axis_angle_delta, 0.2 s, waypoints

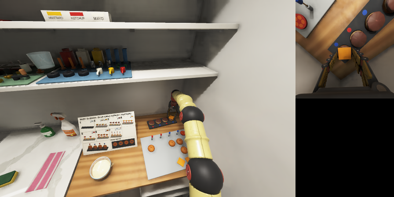R 810 -94 55, 0 0 -100, 51 86 0, 56. Base. Camera 70 187 807, 82 -3 -57, -4 -100 0

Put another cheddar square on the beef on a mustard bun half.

base: 0.0 0.0 0.0
